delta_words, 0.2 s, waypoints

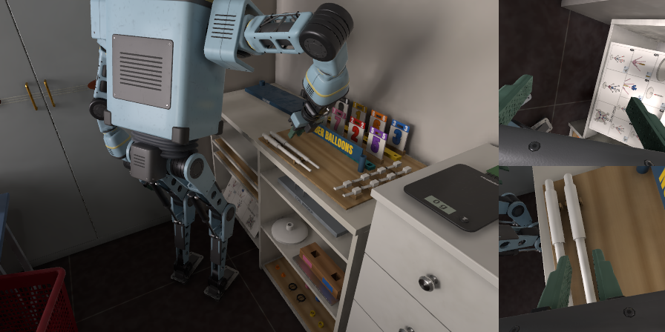R 154 569 1084, -31 83 47, 87 5 49, 26. L -475 994 1393, 46 80 38, 73 -58 36, 110. Base. Camera 1435, -1 55 84, 100 3 0

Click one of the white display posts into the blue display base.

R left 10 down 36 near 4 tipaway 2 tipright 2 L right 1 B499500500
